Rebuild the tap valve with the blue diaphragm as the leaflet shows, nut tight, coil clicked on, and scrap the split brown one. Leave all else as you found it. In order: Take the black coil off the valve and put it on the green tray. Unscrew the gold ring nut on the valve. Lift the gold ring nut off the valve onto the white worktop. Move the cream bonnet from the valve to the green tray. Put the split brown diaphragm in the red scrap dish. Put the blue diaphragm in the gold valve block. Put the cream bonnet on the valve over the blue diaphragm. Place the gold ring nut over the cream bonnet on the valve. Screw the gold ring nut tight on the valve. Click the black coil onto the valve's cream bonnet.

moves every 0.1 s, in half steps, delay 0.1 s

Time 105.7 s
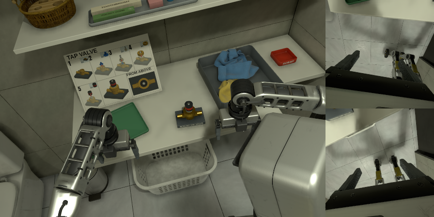C549 R541686370500600500600500507110e611643358 L441679350500600500600500507110e430634279

R531506528
R552510546
R567512560
R579514567
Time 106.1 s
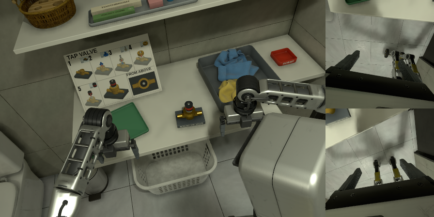C549 R547688376500600500600500507110e616644358 L441679350500600500600500507110e430634279

R582514569
R582514569
R581514567
R581514567
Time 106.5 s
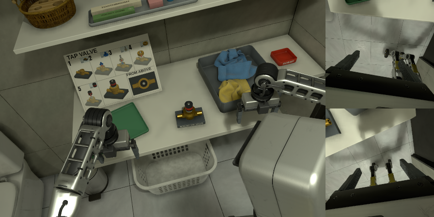C549 R564691390500600500600500507110e627648357 L442679350500600500600500507110e430634279

R580514568
R579514567
R575514562
R558510549
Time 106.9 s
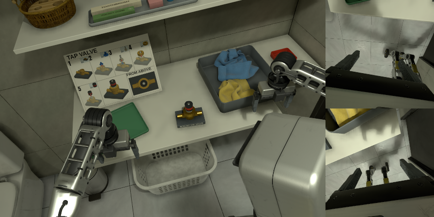C549 R584694406500600500600500507110e634652355 L441679350500600500600500507110e430634279

R540508534
R520504518
hold
hold
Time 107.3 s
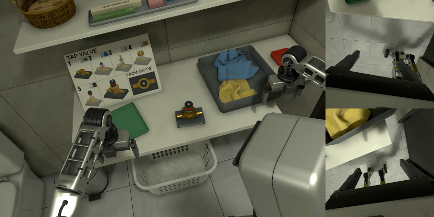C549 R591696413500600500600500507110e634653356 L441679350500600500600500507110e430634279

hold
hold
hold
B506500503
